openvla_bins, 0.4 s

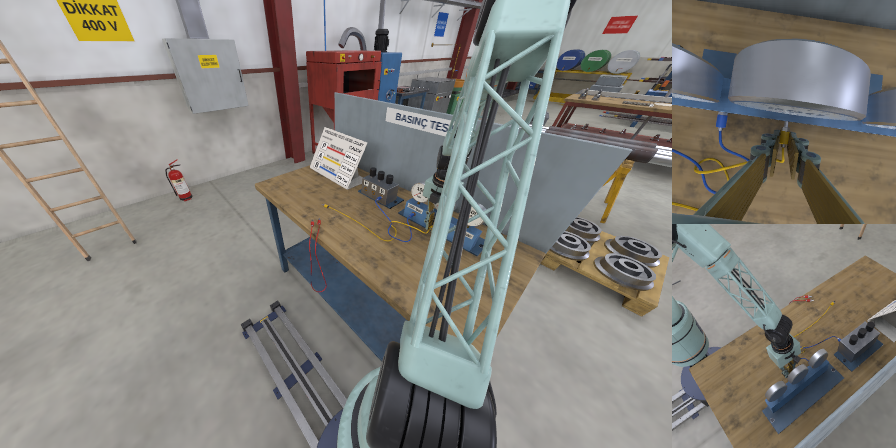R 441 9 1029, 9 73 68, 66 47 -59, 15. Base. Camera 716, 0 -78 -62

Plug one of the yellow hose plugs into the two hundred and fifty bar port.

128 128 128 128 128 128 11 128 128 128
